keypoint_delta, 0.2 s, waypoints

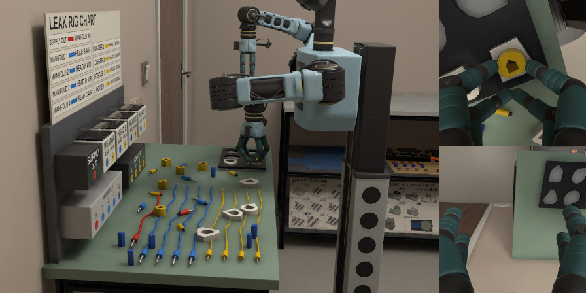R 110 256 2084, 0 100 0, -3 0 -100, 112, tips 19 -66 131, 19 66 131, -19 66 131, -19 -66 131. L 117 503 1759, -1 100 1, 86 1 -51, 28, tips 19 21 130, 19 -23 131, -19 -6 126, -19 6 126. Base. Camera 542, 0 25 97, 100 -2 0

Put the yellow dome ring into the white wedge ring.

R500500500500500500500500500 L500500500488500508513501492t500489497i500518494m500505498r500497499 B500500500
